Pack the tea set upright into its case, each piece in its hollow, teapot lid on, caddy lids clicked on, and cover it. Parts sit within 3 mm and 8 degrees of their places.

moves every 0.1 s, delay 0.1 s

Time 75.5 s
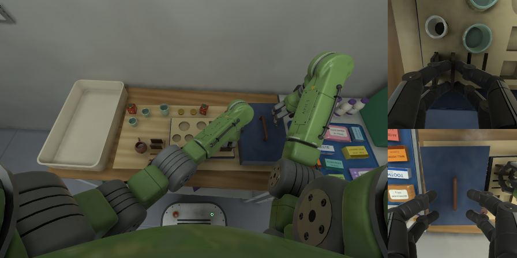C562 R587644339500600500400500501043t518470647i518530647m482530647r482470647e558606271 L538693337498600500501500600002t518510647i518492647m482492646r482509647e485616284 E500562

Lt500494497i500507497m500507498
hold
Lt500495497i500506497m500505498r500493497
Lt500499499i500502499m500502499r500498499
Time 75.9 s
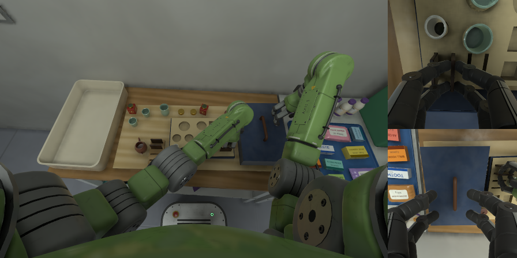C562 R587644339500600500400500501043t518470647i518530647m482530647r482470647e558606272 L538693337498600500501500600002t518509646i518492647m482491647r482509647e486616284 E500562

L499500499t500501500i500499500m500500499r500501500
L499499499t500502500m500499499r500502500
L499498499t500502501i500498500m500498500r500502500
L499497499t500503500i500498500m500498500r500503500
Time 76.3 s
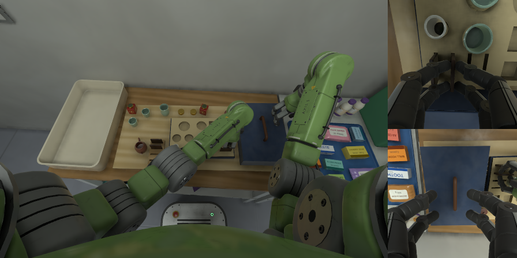C562 R587644339500600500400500501043t518470647i518530647m482530647r482470647e558606272 L538693337498600500501500600005t518512646i518490647m482490646r482511647e485616283 E500562

L499494499t500503500i500496500m500497500r500503500
L496485499i500496500m500497500r500503500
L490478499
L474481498
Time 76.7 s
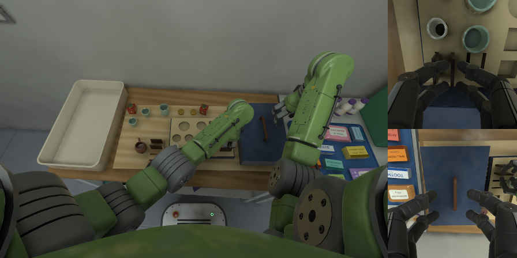C562 R587644339500600500400500501043t518470647i518530647m482530647r482470647e558606271 L536688337498600501501499600012t518514646i518486647m482487646r482514647e483615282 E500562

L458489497
L448496497
L446500498499500500500
L445502498
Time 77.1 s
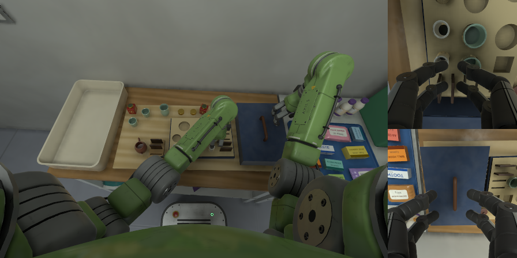C562 R587644339500600500400500501043t518470647i518530647m482530647r482470647e558606272 L518685337498600500500500600013t518515646i518486647m482486646r482514647e471619275 E500562

L445503497499500500500
L445503497
L446502497500500500500
L446501497
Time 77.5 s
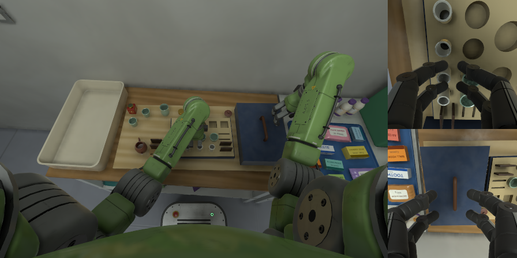C562 R587644339500600500400500501043t518470647i518530647m482530647r482470647e558606272 L495686336499600500501500600013t518515646i518486647m482486646r482514647e460622267 E500562

L446501497
L445502497
L446502498500500500500
L446502498
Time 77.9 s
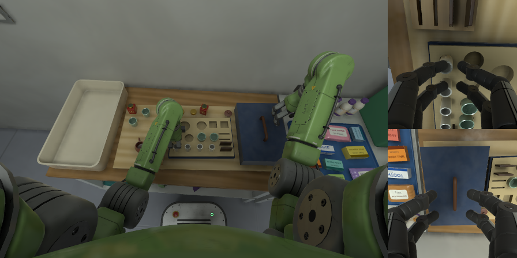C562 R587644339500600500400500501043t518470647i518530647m482530647r482470647e559606272 L470687335501600500501500600013t518515646i518486647m482486646r482514647e453624261 E500562

L448502498
L456501497
L466500498
L481501498
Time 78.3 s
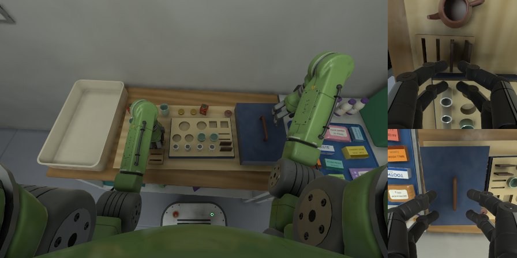C562 R587644339500600500400500501043t518470647i518530647m482530647r482470647e559606272 L454687335501600500500500600013t518515646i518486647m482486646r482514647e450625257 E500562

hold
hold
L500499499
L500501499
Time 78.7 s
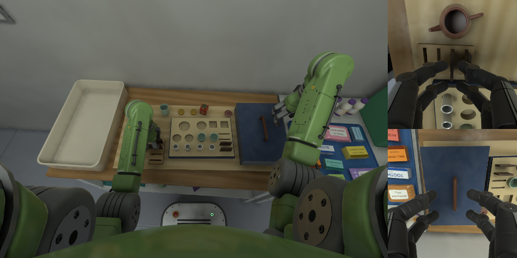C562 R587644339500600500400500501043t518470647i518530647m482530647r482470647e558606272 L453687335500600500501500600013t518515646i518486647m482486646r482514647e450625257 E500562

L500509498500501500500
L500517497499502500500
L499518498
L499514498
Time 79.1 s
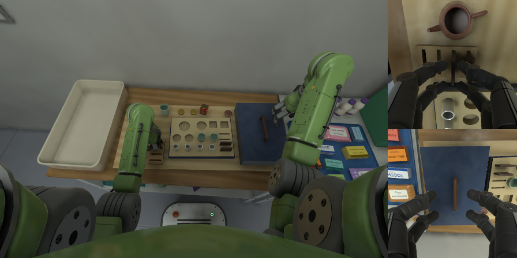C562 R587644339500600500400500501043t518470647i518530647m482530647r482470647e559606272 L453693334500600498502502600013t518515646i518486647m482486646r482514647e450627258 E500562

L499508499
hold
L500499499501500500500
hold
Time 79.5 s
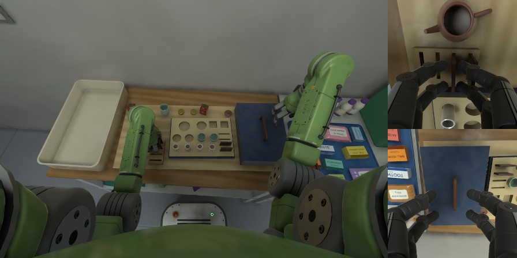C562 R587644339500600500400500501043t518470647i518530647m482530647r482470647e559606272 L452695334500600499502501600013t518515646i518486647m482486646r482514647e450627257 E500562

hold
Lt500498500i500503500m500502500r500497500
Lt500496500i500505500m500504500r500495500
Lt500496500i500505500m500504500r500495500
Lt500496500i500505500m500505500r500495500
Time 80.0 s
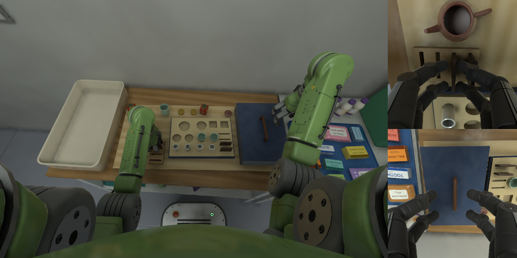C562 R587644339500600500400500501043t518470647i518530647m482530647r482470647e559606272 L453695334500600499502501600007t518512646i518488647m482488646r482512647e450627257 E500562

L500500499t500496500i500505500m500505500r500495500
Lt500498500i500501500m500501500r500499500
Lt500497498i500506497m500505497r500494497
Lt500495497i500510495m500509495r500491495
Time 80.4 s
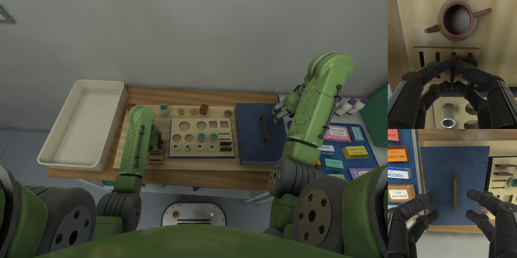C562 R587644339500600500400500501043t518470647i518530647m482530647r482470647e559606272 L453695334500600499502501600003t518510647i518490647m482490647r482509647e450627257 E500562

Lm500509496
L500496500i500508496m500508497
L500491501m500507497r500492497
L500478500
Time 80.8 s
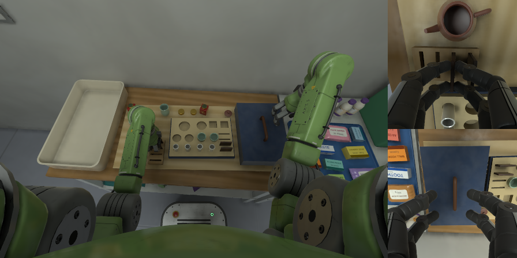C562 R587644339500600500400500501043t518470647i518530647m482530647r482470647e559606272 L453694334500600499502501600002t518509646i518492646m482491646r482509646e450627257 E500562

L500464499
L502453500
L507450501
L522460503
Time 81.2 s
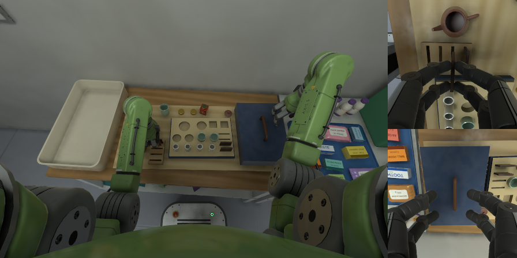C562 R587644339500600500400500501043t518470647i518530647m482530647r482470647e559606272 L455674335500600500502500600002t518510646i518492646m482491646r482509646e450621258 E500562

L539474505
L551488506
L556496507
L557499507
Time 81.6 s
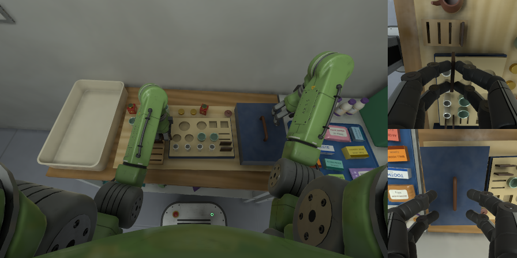C562 R587644339500600500400500501043t518470647i518530647m482530647r482470647e559606272 L476670338499600499502501600002t518510646i518492646m482491646r482509646e454617263 E500562

L558499506500499499500
L558499505
L557499506
L557498507
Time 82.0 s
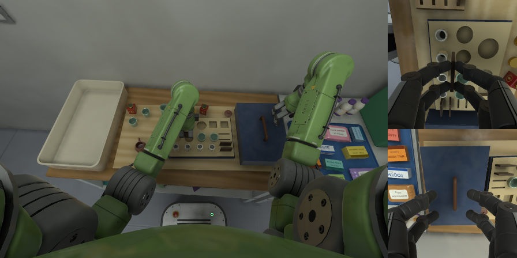C562 R587644339500600500400500501043t518470647i518530647m482530647r482470647e558606272 L497670340499600499502501600002t518510646i518492646m482491646r482509646e462615272 E500562

L557499507
L557500507501499499500
L557500507
L556503507
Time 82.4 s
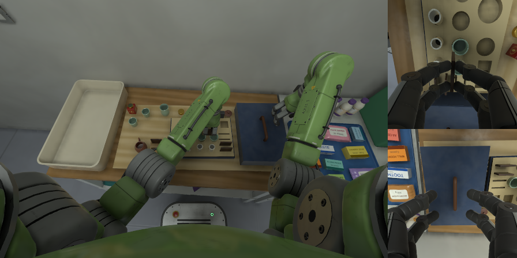C562 R587644339500600500400500501043t518470647i518530647m482530647r482470647e558606272 L524670343499600499501501600002t518510646i518492646m482491646r482509646e475610282 E500562

L553510507
L537525505
L520538502
L506539500
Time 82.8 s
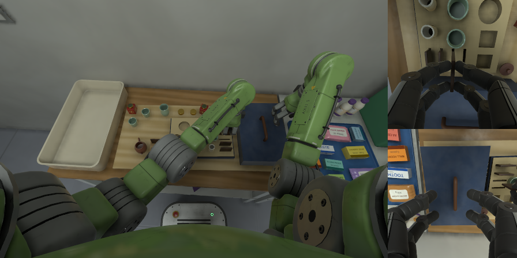C562 R586644339500600500400500501043t518470647i518530647m482530647r482470647e558606271 L538682345499600499501501600002t518510646i518492646m482491646r482509646e486608288 E500562

L500528500
L497515500i500507497
hold
hold
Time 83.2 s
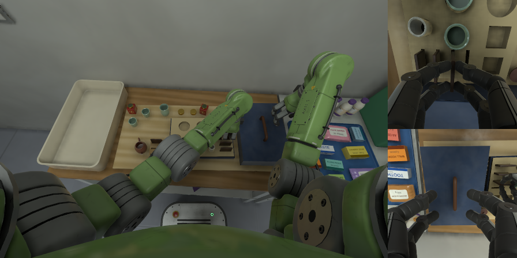C562 R587644339500600500400500501043t518470647i518530647m482530647r482470647e558606271 L538688345500600499501501600002t518510646i518492646m482491646r482509646e487611289 E500562

hold
L499501499500499500500
L499503498500498501500
L499506498
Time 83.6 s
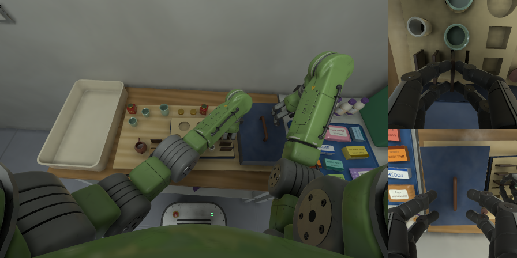C562 R587644339500600500400500501043t518470647i518530647m482530647r482470647e558606271 L538688345499600499499501600002t518510646i518492646m482491646r482509646e487611289 E500562

L499508498
L498511498
L498512499
L499508499
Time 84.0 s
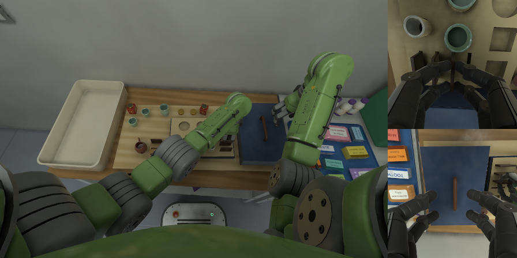C562 R587644339500600500400500501043t518470647i518530647m482530647r482470647e558606271 L538693345498600499499501600002t518510646i518492646m482491646r482509646e488612290 E500562

hold
L499501498
hold
Lt500496498i500505498m500505498r500494497
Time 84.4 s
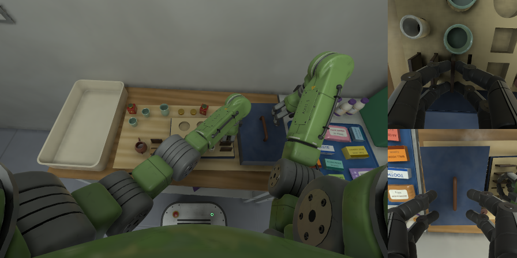C562 R587644339500600500400500501043t518470647i518530647m482530647r482470647e558606272 L538693345499600500499500600002t519510646i518491646m482491646r482509646e488612290 E500562

Lt500499499i500502499m500502499r500498499
L500500499t500501500i500499500m500499500r500501500
L500499498t500502500i500499500m500499500r500501500
L500498498t500502500i500498500m500498500r500502500
L499497499t500502500i500498500m500498500r500503500
L498494499t500502500i500498500m500498500
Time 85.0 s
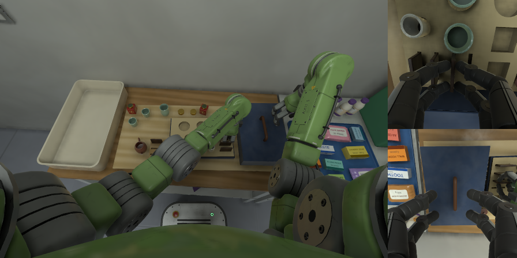C562 R587644339500600500400500501043t518470647i518530647m482530647r482470647e558606271 L538693345499600499499501600007t518512646i518489646m482489646r482511646e488612289 E500562

L496485499i500497500m500498500r500503500
L490477499m500498500
L474481498i500498500
L458489497
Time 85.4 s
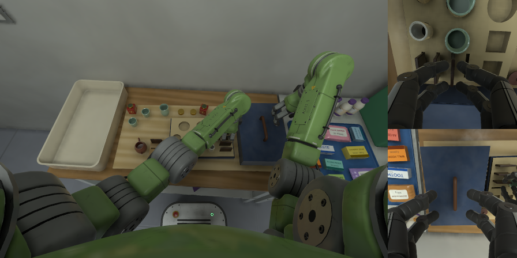C562 R586644339500600500400500501043t518470647i518530647m482530647r482470647e558606271 L533686345499600500499500600011t518513646i518487646m482486646r482514646e483612287 E500562

L448497497t500501500
L446500498i500499500
L445502497
L446502497
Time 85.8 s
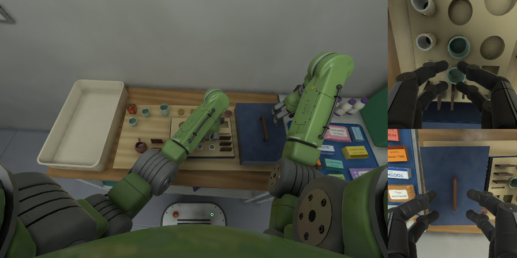C562 R587644339500600500400500501043t518470647i518530647m482530647r482470647e558606272 L512685344500600500499500600012t518514646i518486646m482486646r482514646e470617279 E500562

L446502497500501500500e474511484
L446501498e476510484
L445501498e479508486
L445501498e481505488
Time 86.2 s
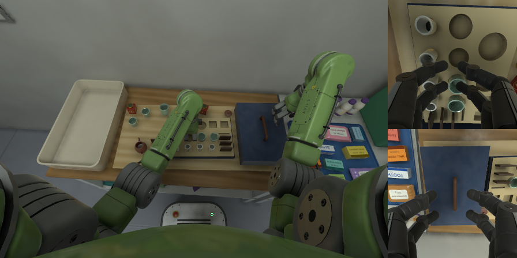C562 R587644339500600500400500501043t518470647i518530647m482530647r482470647e558606272 L490685344500600500500500600013t518514646i518486646m482486646r482514646e460621272 E500562

L445502497e483505488
L446502498e485504489
L447501498500501500500e487504491
L448501497e488503493
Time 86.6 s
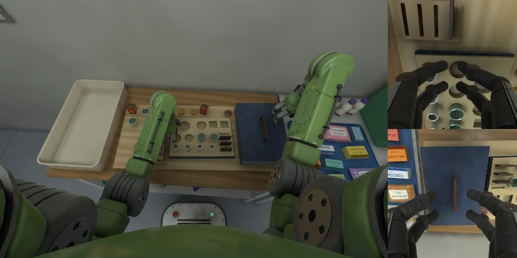C562 R587644339500600500400500501043t518470647i518530647m482530647r482470647e559606272 L467686343501600500500500600013t518514646i518486646m482486646r482514646e453623267 E500562

L455501497e491503495
L466501497e494502497
L482501498e497501499
L494500499e499500501
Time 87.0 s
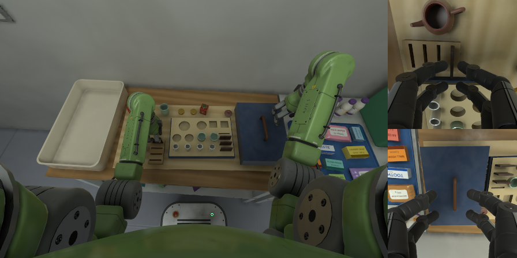C562 R587644339500600500400500501043t518470647i518530647m482530647r482470647e559606272 L453687342501600500501500600013t518514646i518486646m482486646r482514646e450624265 E500562

Le500500501
L500499499
L500501499
L500510499
